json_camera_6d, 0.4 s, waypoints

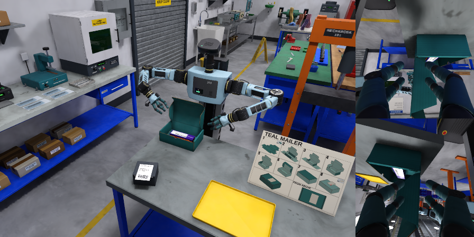R -100 -63 1652, 68 73 2, 35 -34 87, 41, tips 19 -28 131, 19 29 131, -19 29 131, -19 -30 131. L 230 38 1537, -75 28 60, -45 44 -77, 40, tips 19 27 131, 19 -29 131, -19 -29 131, -19 30 131. Base. Camera 950, 2 -86 -51
{"right": {"position": [-0.100, -0.063, 1.652], "rotation": [-0.645, 0.589, 0.486, 0.347, -0.341, 0.874], "gripper": 0.041, "thumb": [0.019, -0.028, 0.131], "index": [0.019, 0.029, 0.131], "middle": [-0.019, 0.029, 0.131], "ring": [-0.019, -0.030, 0.131]}, "left": {"position": [0.230, 0.038, 1.537], "rotation": [0.488, 0.849, 0.203, -0.452, 0.445, -0.773], "gripper": 0.040, "thumb": [0.019, 0.027, 0.131], "index": [0.019, -0.029, 0.131], "middle": [-0.019, -0.029, 0.131], "ring": [-0.019, 0.030, 0.131]}, "base": [0.000, 0.000, 0.000]}

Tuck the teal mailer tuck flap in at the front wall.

{"right": {"position": [-0.101, -0.139, 1.617], "rotation": [-0.843, 0.459, -0.280, -0.280, 0.071, 0.957], "gripper": 0.039, "thumb": [0.019, -0.027, 0.130], "index": [0.019, 0.028, 0.131], "middle": [-0.019, 0.028, 0.131], "ring": [-0.019, -0.028, 0.131]}, "left": {"position": [0.235, 0.039, 1.536], "rotation": [0.494, 0.846, 0.203, -0.449, 0.448, -0.773], "gripper": 0.040, "thumb": [0.019, 0.027, 0.131], "index": [0.019, -0.029, 0.131], "middle": [-0.019, -0.028, 0.131], "ring": [-0.019, 0.028, 0.131]}, "base": [0.000, 0.000, 0.000]}
